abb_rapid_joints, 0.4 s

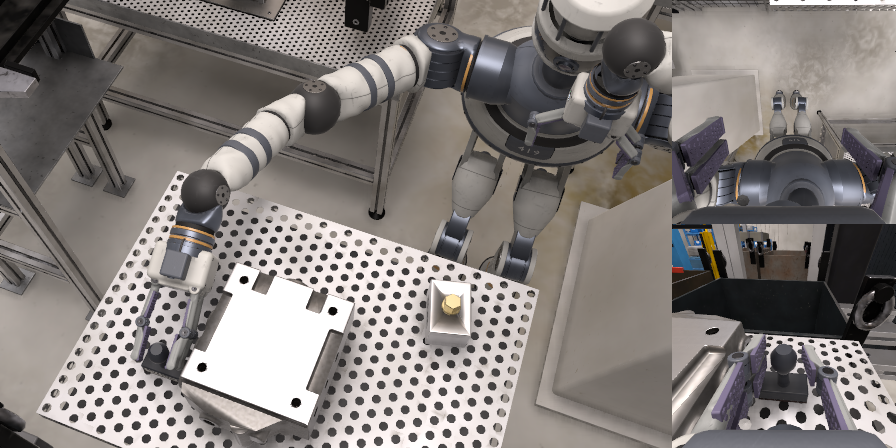R joints 128 37 95 29 -72 -36 -25, 762 -419 1044, 95 10 -30, 10 -99 0, 41. L joints 170 13 90 73 -36 -115 73, 295 40 1126, -5 0 -100, 0 -100 0, 120. Torso joints 363. Camera 980 -95 1956, -47 -16 -87, -35 94 2
T_ROB_R: MoveAbsJ [127.6,37.0,95.3,28.6,-72.3,-36.1,-24.8], vmax, fine, tool0;
T_ROB_R: g_MoveTo 41.2;
T_ROB_L: MoveAbsJ [169.8,13.0,89.6,72.8,-35.6,-115.1,72.6], vmax, fine, tool0;
T_ROB_L: g_MoveTo 120.0;
Set_torso [363.0];

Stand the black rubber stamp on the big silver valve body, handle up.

T_ROB_R: MoveAbsJ [127.6,36.4,95.7,27.4,-71.9,-36.4,-25.8], vmax, fine, tool0;
T_ROB_R: g_MoveTo 1.2;
